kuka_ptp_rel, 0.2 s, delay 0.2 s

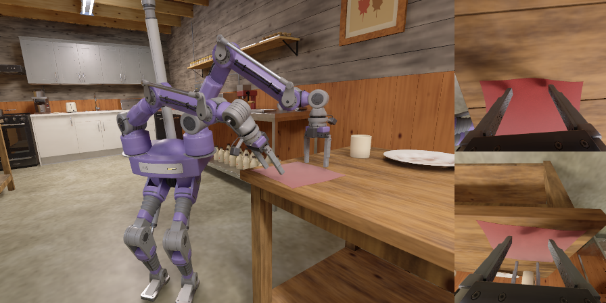R joints -60 64 97 25 73 -76, 219 558 785, -36 45 -82, -77 -64 -1, 77. L joints 76 34 124 11 88 -120, 84 716 776, 1 0 -100, 70 72 1, 77. Torso joints 221. Camera 1043 594 1021, -95 -23 -21, -23 97 -4

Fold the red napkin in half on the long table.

R: PTP_REL {A1 0.09, A2 1.03, A3 0.49, A4 0.09, A5 0.21, A6 0.00}
L: PTP_REL {A1 -0.12, A2 1.02, A3 0.75, A4 -0.10, A5 0.14, A6 -0.68}
